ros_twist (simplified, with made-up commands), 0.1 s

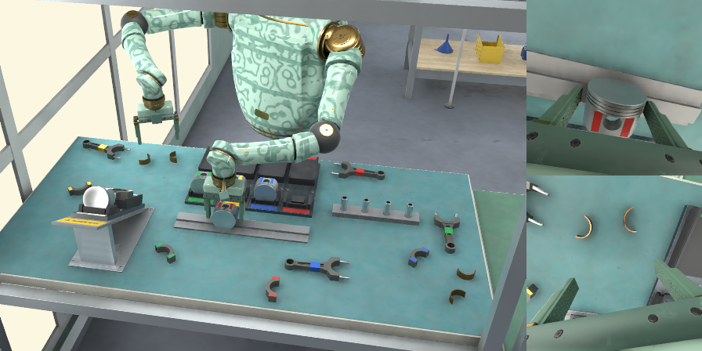R 439 -198 130, -1 0 -100, -80 60 1, 110. L 522 166 43, 0 -1 -100, 50 -87 1, 88. Base. Camera 1541 1127 1152, -64 -51 -57, -63 78 1

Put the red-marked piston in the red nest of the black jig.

right_twist: {linear: {x: 0.000, y: 0.000, z: 0.000}, angular: {x: 0.00, y: 0.00, z: 0.00}}
right_gripper: {position: 0.110}
left_twist: {linear: {x: -0.005, y: -0.002, z: 0.003}, angular: {x: 0.00, y: 0.00, z: 0.00}}
left_gripper: {position: 0.055}
cmd_vel: {linear: {x: 0.000, y: 0.000}, angular: {z: 0.00}}
